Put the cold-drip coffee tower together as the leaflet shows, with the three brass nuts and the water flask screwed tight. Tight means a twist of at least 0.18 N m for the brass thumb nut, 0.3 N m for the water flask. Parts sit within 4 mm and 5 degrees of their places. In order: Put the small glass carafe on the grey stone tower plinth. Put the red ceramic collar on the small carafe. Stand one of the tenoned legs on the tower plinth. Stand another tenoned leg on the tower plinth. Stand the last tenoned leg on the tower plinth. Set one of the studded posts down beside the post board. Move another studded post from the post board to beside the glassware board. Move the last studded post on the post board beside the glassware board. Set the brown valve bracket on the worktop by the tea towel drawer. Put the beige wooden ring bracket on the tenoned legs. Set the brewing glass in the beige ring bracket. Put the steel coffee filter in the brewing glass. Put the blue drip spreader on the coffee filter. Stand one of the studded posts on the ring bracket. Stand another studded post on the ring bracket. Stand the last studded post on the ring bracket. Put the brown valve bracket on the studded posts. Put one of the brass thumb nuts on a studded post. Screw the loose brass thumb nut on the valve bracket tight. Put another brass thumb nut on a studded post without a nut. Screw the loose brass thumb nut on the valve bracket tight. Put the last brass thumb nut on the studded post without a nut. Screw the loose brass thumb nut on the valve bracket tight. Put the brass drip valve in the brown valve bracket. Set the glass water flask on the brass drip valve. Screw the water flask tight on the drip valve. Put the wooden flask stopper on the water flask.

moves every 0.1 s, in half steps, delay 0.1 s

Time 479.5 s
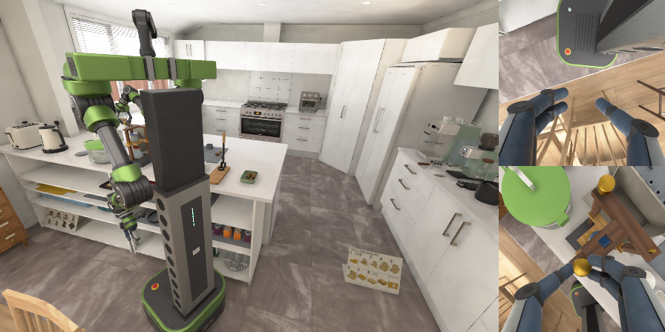C526 R273605636487597519578499562016t500481645i512516646m488514646e355590589 L357708449500600500577500436040t500529645i512472646m488472646e395607409

Rt500528486i500478490m500476488
hold
L505498498
L503500499
L500500500
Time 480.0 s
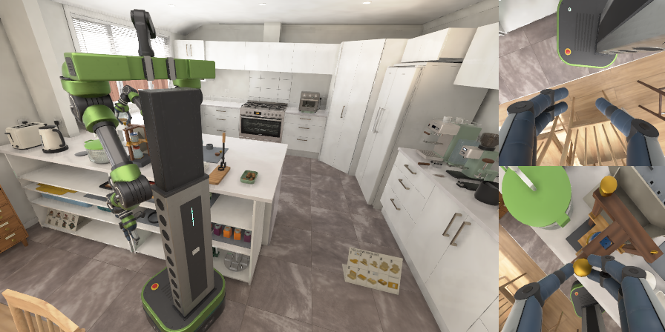C526 R272605635487597519578499562016t500482645i512516645m488514646e354590589 L356708449500600500577500436040t500529645i512472646m488472646e395607409

hold
hold
hold
hold
hold
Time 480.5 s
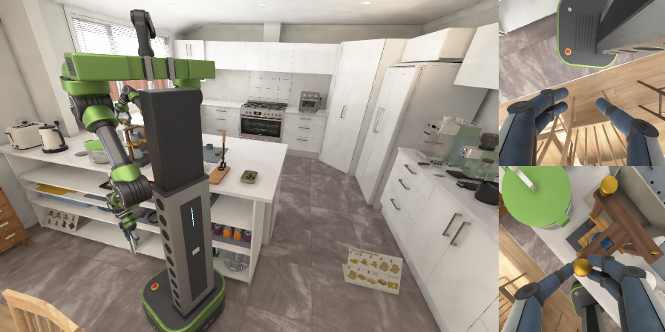C526 R272605636487597519578499562016t500482645i512516645m488514646e354590589 L356708449500600499577500436040t500529645i512472646m488472646e395607409

hold
hold
hold
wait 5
R506502491
R508506484
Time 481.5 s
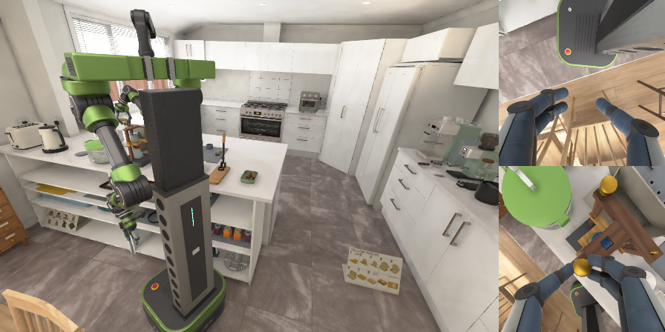C526 R272605636487597519578499562016t500482645i512516645m488514646e354590589 L356708449500600500577500436040t500529645i512472646m488472646e395607409

R507510483502500501500
R505512487
R503510493
R503506497t500522490i500482492m500480491
R503504499t500519493i500484494m500483493
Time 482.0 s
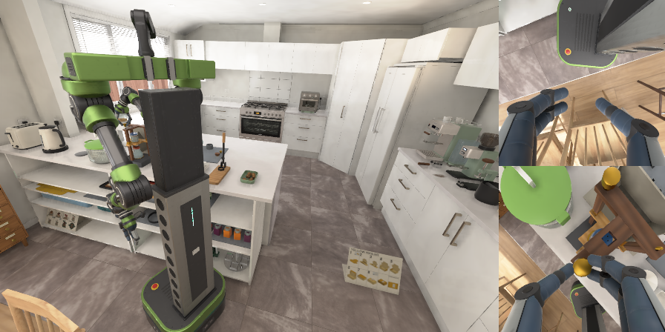C526 R273607634486597519578498562016t500482645i512516645m488514646e355592588 L356708449500600500577500436040t500529645i512472646m488472646e395607409

hold
Rt500519492m500483492
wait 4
R504500500
hold
hold
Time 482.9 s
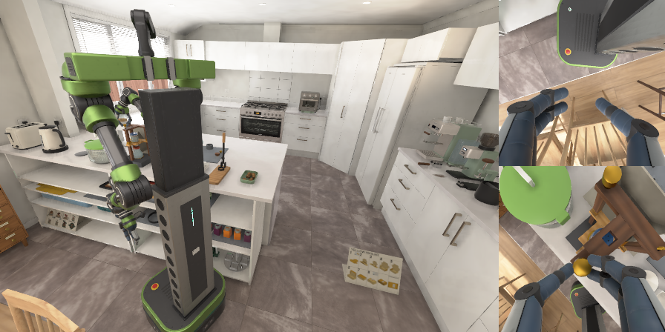C526 R273608634486597519578498562016t500481645i512516646m488514646e356593587 L356708449500600500577500436040t500529645i512472646m488472646e395607409

hold
R503504499
R503508499498500499500
R503514499
R503514499
hold
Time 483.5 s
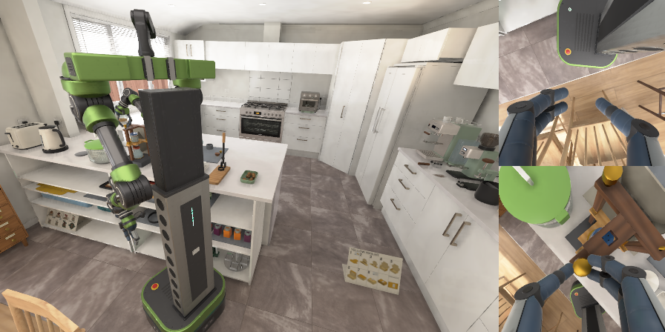C526 R273609634487597519578499562016t500481645i512516646m488514646e356593588 L356708449500600500577500436040t500529645i512472646m488472646e395607409

Rt500522490i500482492m500481491
R503510499t500525488i500480491m500479490
Rt500528486i500478490m500477488
hold
Rt500527487
